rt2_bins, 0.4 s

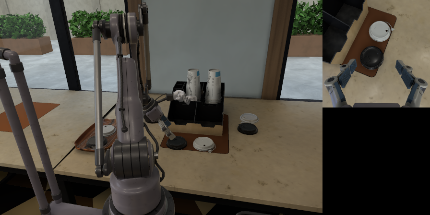R 466 21 79, 19 -53 -83, -94 -35 1, 99. Camera -378 -170 593, 88 24 -42, 24 -97 -5

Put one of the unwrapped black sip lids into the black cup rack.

0 145 116 96 128 128 128 17
